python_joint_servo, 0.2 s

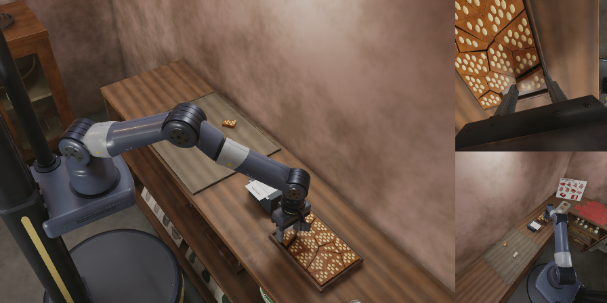R joints 45 72 37 0 71 40, 515 -460 50, 0 -1 -100, -100 -8 0, 53. Torso joints 497. Base. Camera -22 -1029 1130, 36 63 -69, 87 -49 0
arm.servo_j([0.789, 1.258, 0.646, -0.006, 1.234, 0.700])
arm.gripper.move(0.053)
torso.move(0.497)
base.move(0.000, 0.000, 0.000)

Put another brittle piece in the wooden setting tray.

arm.servo_j([0.789, 1.267, 0.642, -0.006, 1.227, 0.700])
arm.gripper.move(0.049)
